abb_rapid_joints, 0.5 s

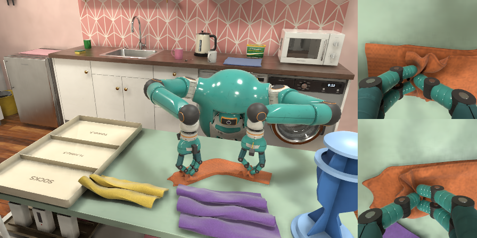R joints 133 48 -90 69 -73 88 94, 623 -94 824, -2 1 -100, -72 70 2, 0, tips 0 -5 142, 12 7 145, -12 5 144. L joints 122 60 -71 97 -82 96 -32, 540 131 824, -1 2 -100, -12 -99 -2, 0, tips 0 4 141, 12 -8 145, -12 -8 145. Torso joints 280. Base. Camera 1424 94 1408, -88 -25 -41, -28 96 1
T_ROB_R: MoveAbsJ [133.4,47.6,-89.6,69.5,-72.7,87.8,93.8], vmax, fine, tool0;
T_ROB_R: g_MoveTo 0.0;
T_ROB_R: Set_thumb [0.0,-4.9,141.8];
T_ROB_R: Set_index [11.5,6.9,145.0];
T_ROB_R: Set_middle [-11.5,5.5,144.5];
T_ROB_L: MoveAbsJ [122.0,60.3,-71.2,97.3,-82.1,96.4,-31.6], vmax, fine, tool0;
T_ROB_L: g_MoveTo 0.0;
T_ROB_L: Set_thumb [0.0,3.6,141.4];
T_ROB_L: Set_index [11.5,-8.1,144.9];
T_ROB_L: Set_middle [-11.5,-7.8,144.9];
Set_torso [280.2];
Set_base [0.0,0.0,0.0];

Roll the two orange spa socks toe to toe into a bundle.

T_ROB_R: MoveAbsJ [133.1,47.7,-89.6,68.9,-72.9,87.7,93.1], vmax, fine, tool0;
T_ROB_R: Set_thumb [0.0,-5.9,141.8];
T_ROB_R: Set_index [11.5,6.9,144.0];
T_ROB_R: Set_middle [-11.5,6.5,144.5];
T_ROB_L: MoveAbsJ [121.6,60.9,-71.2,97.7,-82.3,96.2,-32.0], vmax, fine, tool0;
T_ROB_L: Set_thumb [0.0,6.6,142.4];
T_ROB_L: Set_index [11.5,-7.1,143.9];
T_ROB_L: Set_middle [-11.5,-7.7,143.9];
